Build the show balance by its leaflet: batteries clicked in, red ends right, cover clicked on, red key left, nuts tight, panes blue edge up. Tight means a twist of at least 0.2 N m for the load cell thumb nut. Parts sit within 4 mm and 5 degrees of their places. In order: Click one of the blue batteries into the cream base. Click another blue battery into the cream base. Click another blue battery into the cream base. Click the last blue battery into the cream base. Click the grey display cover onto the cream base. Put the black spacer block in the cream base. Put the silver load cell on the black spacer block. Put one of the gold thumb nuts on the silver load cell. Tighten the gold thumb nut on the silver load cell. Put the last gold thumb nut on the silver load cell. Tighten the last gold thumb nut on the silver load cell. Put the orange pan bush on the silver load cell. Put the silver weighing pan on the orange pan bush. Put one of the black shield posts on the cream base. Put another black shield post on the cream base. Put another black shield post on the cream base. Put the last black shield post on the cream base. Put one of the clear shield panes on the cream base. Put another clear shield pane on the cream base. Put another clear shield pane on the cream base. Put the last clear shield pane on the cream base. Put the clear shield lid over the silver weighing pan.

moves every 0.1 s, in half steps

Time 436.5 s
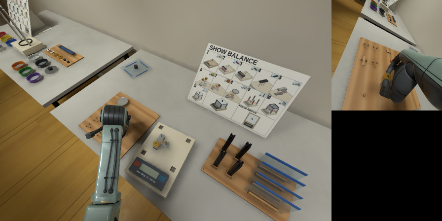C553 R443659347501600500456500590009t522536629i524574631m508553578r487550569e459621238

R523466493
R529458492
R537456490499496502500
R546466487499486502500
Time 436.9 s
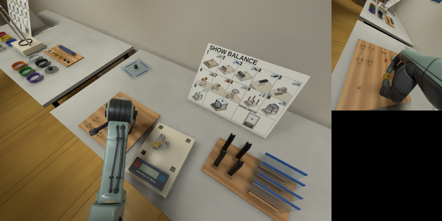C553 R450649345500600501454499589009t522536629i524574631m508553578r487550569e461621239

R552482486500476500500
R556492486500472500500
R561496487498470499500
R563500483498468499500
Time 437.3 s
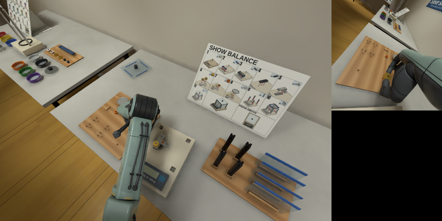C553 R463647341500600501436499576009t522536629i524574631m508553578r487550569e468619241

R563500483499468502500
R562500485499470502500
R562500485498470499500
R561500482498468499500
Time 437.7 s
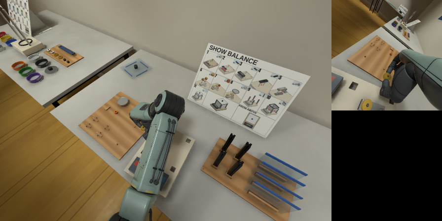C553 R477648338500600501419499559009t522536629i524574631m508553578r487550569e475616246

R563498483498468499500
R563500483498470499500
R559502486500472500500
R548504488500476500500
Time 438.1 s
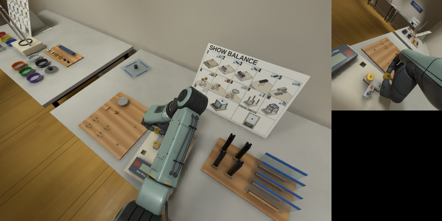C553 R490648334499600501408499539009t522536629i524574631m508553578r487550569e483611251

R534508491498480499500
R519512496
R507514500
R501510498
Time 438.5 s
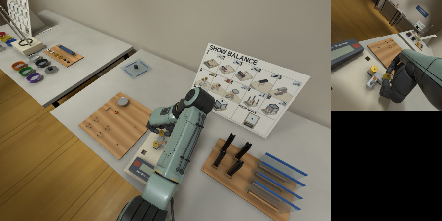C553 R494651334500600501405499532009t522536629i524574631m508553578r487550569e486608253

hold
R500500500
hold
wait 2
R497500501
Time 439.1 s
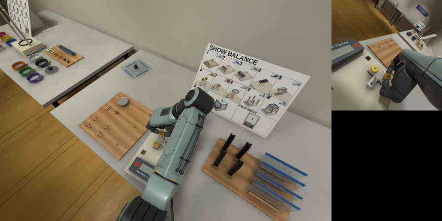C553 R494651334500600501405500533009t522536629i524574631m508553578r487550569e486609253

hold
R497500501
hold
hold
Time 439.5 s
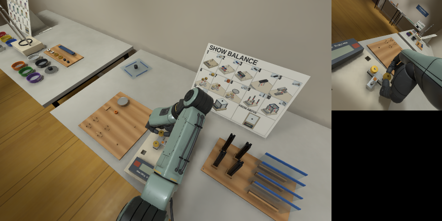C553 R493651334500600501405500533009t522536629i524574631m508553578r487550569e486609253

R500502500
hold
R500502500
R500502500
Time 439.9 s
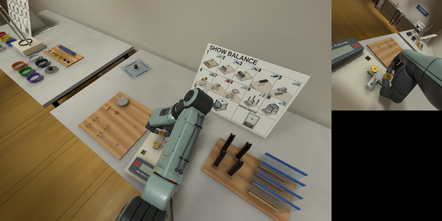C553 R493652334500600501405500533009t522536629i524574631m508553578r487550569e486609253

R500502500
R500502500
R500502500
R500502500
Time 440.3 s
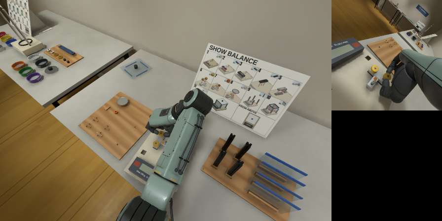C553 R493652334500600500405500533009t522536629i524574631m508553578r487550569e486609252

R500502500
R500502500
R500502500
R500504500
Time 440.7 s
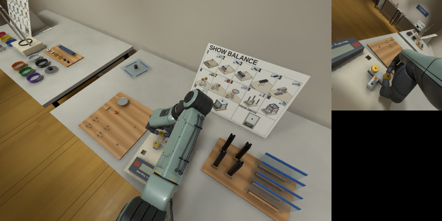C553 R493653334500600501405500533009t522536629i524574631m508553578r487550569e486609252

R500504500
R500504500
R500504500
R498504499
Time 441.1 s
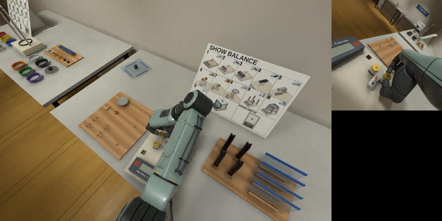C553 R493654334500600501405500533009t522536629i524574631m508553578r487550569e486609252

R498504499
R499504502
hold
R500502500
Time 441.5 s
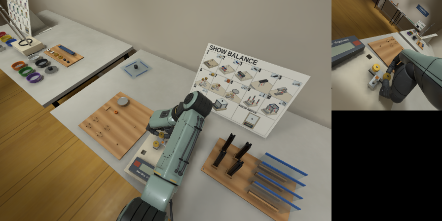C553 R493655334500600501405500533009t523535629i524574630m508553578r487550569e486609252

R500500500
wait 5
Rt500503499i500497499m500500501r500500501
Rt500499500i500503500m500500502r500500502
Rt500497500i501505500m500500503r500499503
R499500502t496498500i505504500m500500504r500499503
Rt490500500i509500500r500499503
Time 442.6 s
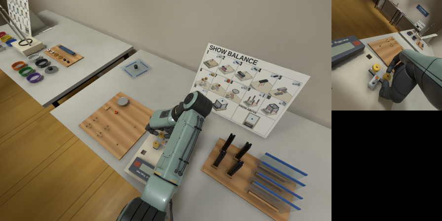C553 R493655334500600501405500533014t522533629i525578631m508553581r487549572e486609252

Rt486503500i512496500m500500503
Rt488504500i510495500r500500502
Rt495505500i505494500m500500502
Rt501506499i499493499r500500502
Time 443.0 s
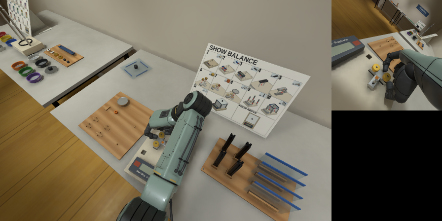C553 R493655334500600501405500533007t507537629i538573631m508553584r487549575e486609252

Rt505508499i496492498
Rt505505499i495495498m500500501
Rt505504499
Rt505503499
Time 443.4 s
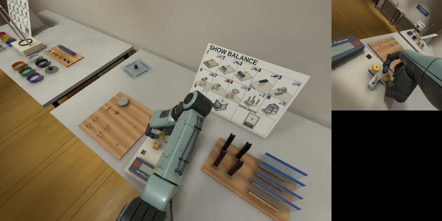C553 R493655334500600501405500533002t510540629i535570630m508553585r487549576e486609252

Rt506502498i496498498
Rt508502498i495498498m500500501r500500501
Rt509502498i494498498
Rt509503498i494498498
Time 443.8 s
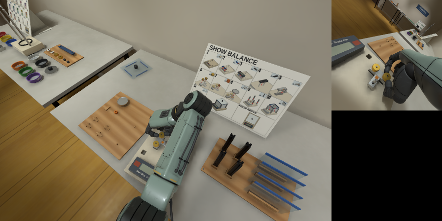C553 R493655334500600501405500533006t515538629i530572631m508553586r487549577e486609252

Rt509503498i495497498
Ri496496498
Rt504499500i498500500
Rt502498499i499503500
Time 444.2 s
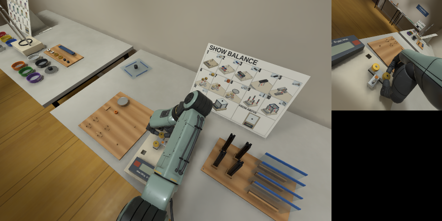C553 R494655334500600501405500533009t521536630i524574631m508553586r487549577e486609252

Rt502497499i500505500
Rt499498499i502503499
Rt493500500i507500500
Rt488502500i512497500
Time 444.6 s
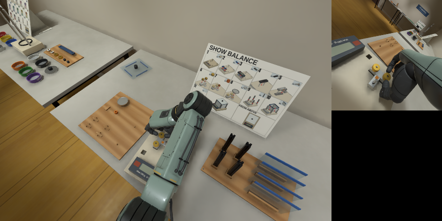C553 R493655334500600501405500533013t520533629i527578630m508553586r487549577e486609252

Rt487504500i512495500
Rt492505500i507494500
Rt499506499i501494499
Rt504507499i497493499
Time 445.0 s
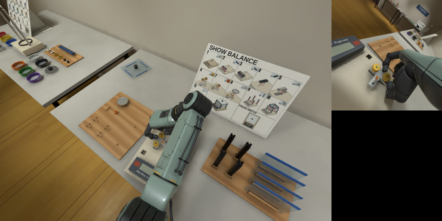C553 R493655334500600501405500533005t508538629i538572630m508553586r487549577e486609252

Rt505507499i496493498
Rt505504500i496496499
Rt505503499
Rt506502499i495498498
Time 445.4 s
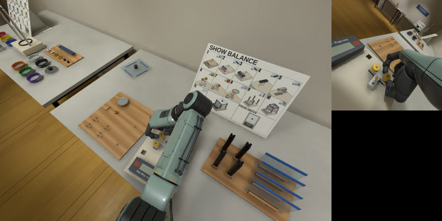C553 R493654334500600501405500533002t510540629i536569631m508553586r487549577e486609252

Rt507502498i495498498
Rt508502498i494498498
Rt509503498i494498498
Rt509503498i495497498
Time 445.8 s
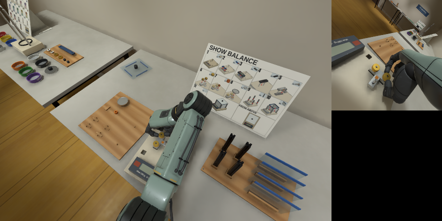C553 R493655334500600501405500533007t516537629i529573631m508553586r487549577e486609252

Rt508503498i496496498
hold
Rt502499499i498502499
Rt501497499i499505499
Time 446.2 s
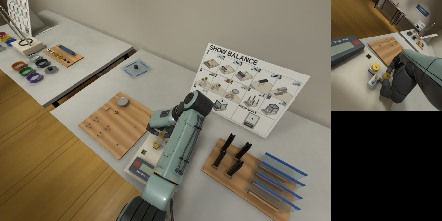C553 R494655334500600500405500533008t522536629i524574631m508553586r487549577e486609252

Ri501504500
Rt495499500i505502500
Rt489501500i510498500
Rt486503500i512495500
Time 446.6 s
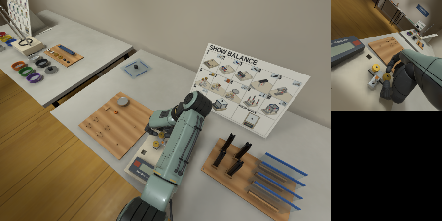C553 R493655334500600501405500533013t517534629i529578630m508553586r487549577e486609252

Rt490504500i509494500
Rt496505500i503494500
Rt502507500i498494499
Rt505507499i496493498
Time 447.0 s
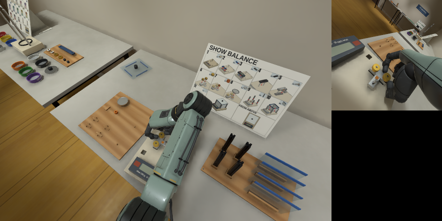C553 R493655334500600501405500533003t508539629i537570630m508553586r487549577e486609252

Rt505505499
Rt505503499i497497499
Rt506502499i496498499
Rt507502498i495498498
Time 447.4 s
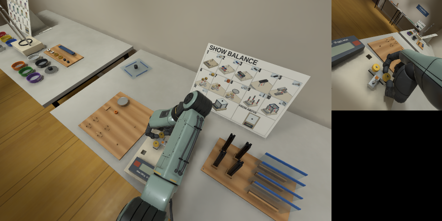C553 R493654334500600501405500533003t511540629i535570631m508553586r487549577e486609252

Rt507502498i494498498
Rt508503498i494498498
Rt508503498i494497498
Rt508503498i495496498
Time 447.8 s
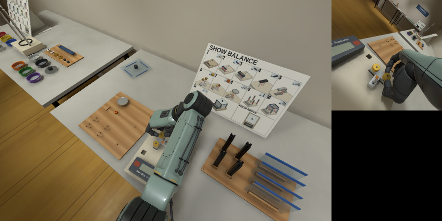C553 R493655334500600501405500533007t517537629i528574631m508553586r487549577e486609252

Rt507504498i497496498
Rt504499499i498501499
Rt502498499i499504500
Rt501497499i500505500
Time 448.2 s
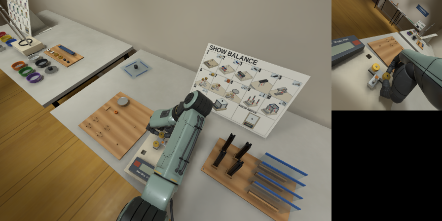C553 R494655334500600500405500533011t522535629i524576631m508553586r487549577e486609252

Rt498499499i504503500
Rt492500500i509500500
Rt487502500i512496500
Rt487504500i510494500
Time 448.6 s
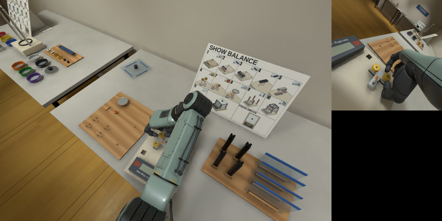C553 R493655334500600501405500533012t514534629i533577631m508553586r487549577e486609252

Rt493505500i505494500
Rt500506500i500494499
Rt504507499i496493498
Rt506506499
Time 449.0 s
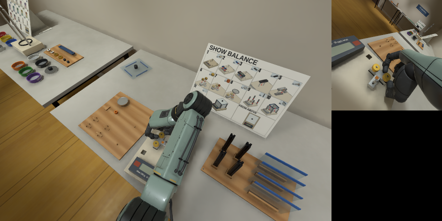C553 R493655334500600501405500533003t509540629i536570630m508553586r487549577e486609252

Rt505504499i497496499
Rt505503499i496497499
Rt506502498i496498498
Rt507502499i495498498
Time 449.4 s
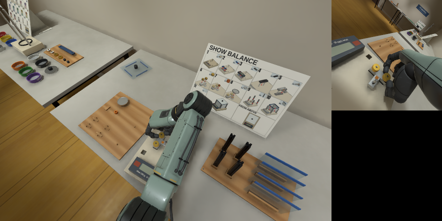C553 R493654334500600501405500533004t511539629i533570631m508553586r487549577e486609252

Rt509502498i495498498
Rt509503498i494498498
Rt509503498i495497498
Rt508503498i496496498
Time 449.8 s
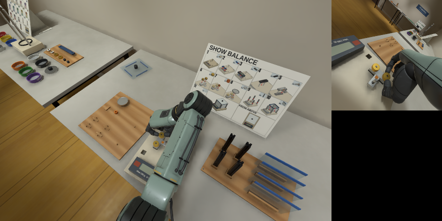C553 R493655334500600500405500533008t518537629i527574631m508553586r487549577e486609252

Rt504499500i497500500
Rt503498499i499502500
Rt502497499i500505500
Rt500498499i502504499
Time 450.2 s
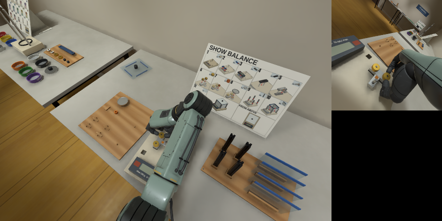C553 R493655334500600500405500533012t522534629i524576631m508553586r487549577e486609252

Rt494500500i506501500
Rt489502500i511497500
Rt486504500i512494500
Rt491504500
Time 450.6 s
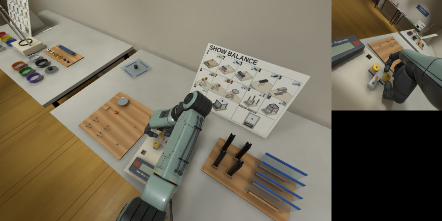C553 R493655334500600501405500533010t511535629i535575631m508553586r487549577e486609252

Rt497505499i502494499
Rt503507499i497494499
Rt505507499i495493499
Rt505504500
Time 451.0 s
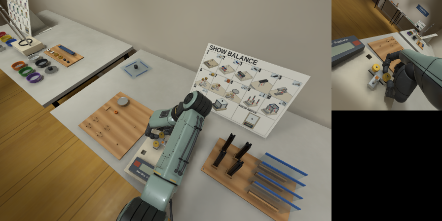C553 R493655334500600501405500533002t509540629i536569630m508553586r487549577e486609252

Rt505503499i497497498
Rt506502499i496497498
Rt507502499i495498498
Rt508502498i495498498
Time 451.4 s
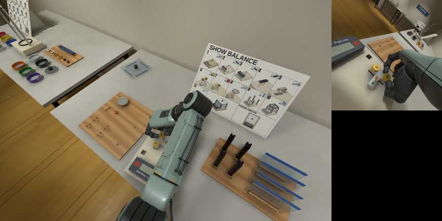C553 R493654334500600501405500533005t512538629i533571631m508553586r487549577e486609252

Rt508503498i494498498
Rt508503498i494497498
Rt508503498i495496498
Ri497496498
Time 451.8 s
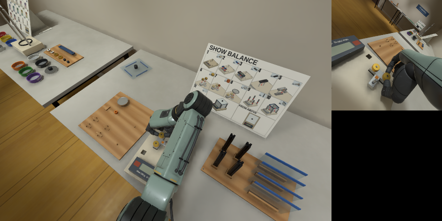C553 R493655334500600501405500533008t520536629i525574631m508553586r487549577e486609252

Rt503499499i498501499
Rt502498499i500504499
Rt501497499i501505499
Rt497498500i505503500
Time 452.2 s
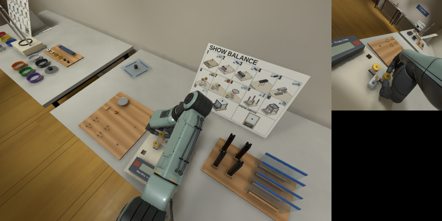C553 R493655334500600500405500533012t522534629i524577630m508553586r487549577e486609252

Rt490500500i509499500
Rt486503500i512495500
Rt488504500i510495500
Rt495505500i504494500
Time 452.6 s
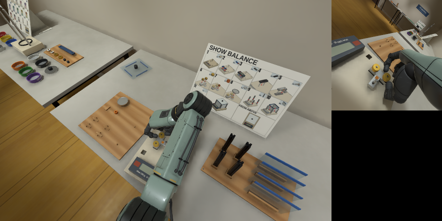C553 R493655334500600501405500533009t509535629i537574630m508553586r487549577e486609252

Rt501507499i499494499
Rt505508499i496493499
Rt505505500i496495499
Rt505503499
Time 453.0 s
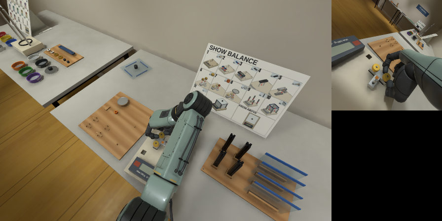C553 R493655334500600501405500533001t509541629i536569630m508553586r487549577e486609252

Rt505502499i496497498
Rt506502498i495498498
Rt507502499i494498498
Rt508502498i494498498
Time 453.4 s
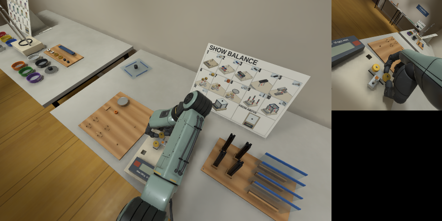C553 R493654334500600500405500533005t513538629i532572631m508553586r487549577e486609252

Rt509503498i495497498
Rt508503498i495496498
Rt507504498i497496498
Rt504499499i498500499
